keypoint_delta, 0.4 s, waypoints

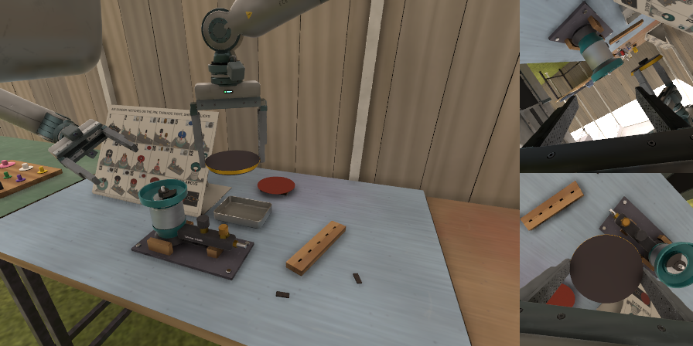R -68 231 581, 0 100 0, -99 0 -17, 123. L -353 242 602, 82 19 -53, 56 -42 72, 103. Base. Camera 431, -1 42 91, 100 2 0

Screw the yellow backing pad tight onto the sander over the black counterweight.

R412492474461501564537500437 L500500500
